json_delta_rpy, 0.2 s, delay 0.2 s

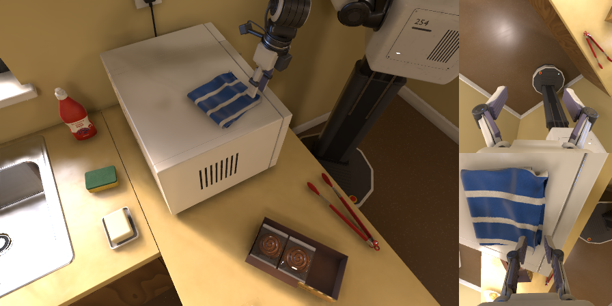R 470 -478 313, 12 -18 -98, -88 44 -19, 33. L 562 246 401, 0 0 -100, 0 -100 0, 96. Camera 1034 -419 844, -54 -12 -84, -27 96 4

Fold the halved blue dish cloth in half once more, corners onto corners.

{"right": {"position": {"x": 0.3, "y": 0.5, "z": -3.6}}, "left": {"position": {"x": 0.4, "y": 0.1, "z": -0.2}}}
